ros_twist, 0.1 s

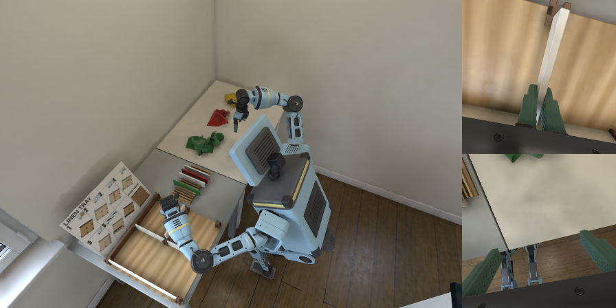R 474 -266 1120, 0 0 -100, 0 -100 0, 110. L 546 372 899, 1 -5 -100, -100 -4 0, 7. Base. Camera 51 791 2191, 26 -59 -77, -89 -45 4

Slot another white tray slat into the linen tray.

right_twist: {linear: {x: 0.000, y: 0.000, z: 0.000}, angular: {x: 0.00, y: 0.00, z: 0.00}}
right_gripper: {position: 0.110}
left_twist: {linear: {x: -0.002, y: 0.001, z: -0.014}, angular: {x: 0.00, y: 0.00, z: 0.00}}
left_gripper: {position: 0.000}
cmd_vel: {linear: {x: 0.000, y: 0.000}, angular: {z: 0.00}}
